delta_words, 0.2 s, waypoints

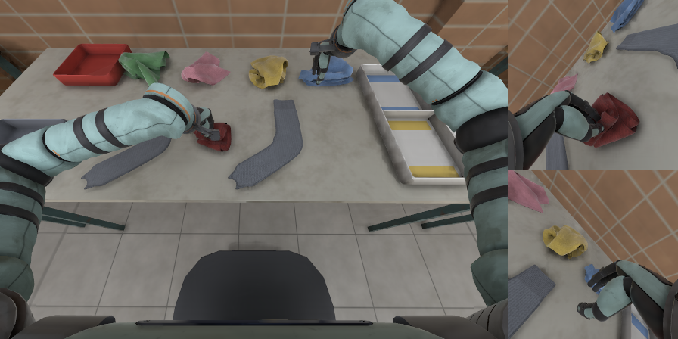R 187 325 478, 0 100 0, 0 0 100, 31, tips 13 18 104, 18 61 105, 3 61 105. L -130 392 315, 0 100 0, -9 0 -100, 1, tips 14 -34 103, 18 -49 105, 4 -48 104. Base. Head 0 49. Camera 446, 0 89 46, 100 0 0

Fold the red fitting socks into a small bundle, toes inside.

R right 0 tipright 1t500500500i500500500m500500500 L left 1 down 3 near 2 tipaway 0 close 1t500488495i499508497m500504498 B499501500
